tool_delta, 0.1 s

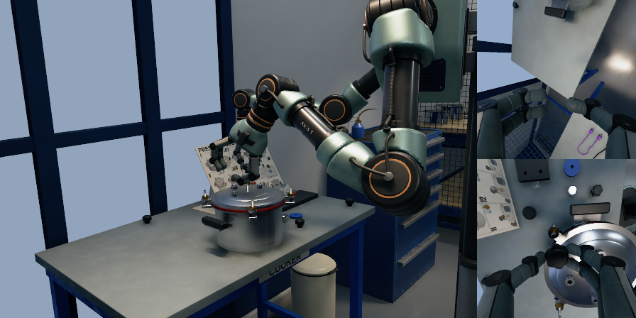R 17 327 1454, 0 100 0, 69 0 -72, 27, tips 0 -23 145, 12 22 146, -12 21 146. L -39 237 965, -51 81 28, 71 58 -39, 25, tips 0 22 130, 12 -20 131, -12 -20 130. Base. Camera 556, -1 20 98, 100 4 0

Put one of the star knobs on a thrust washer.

R513496506500500500485t500510497i500490497m500493498 L500500500t500501500i500500500m500500500 B500500500
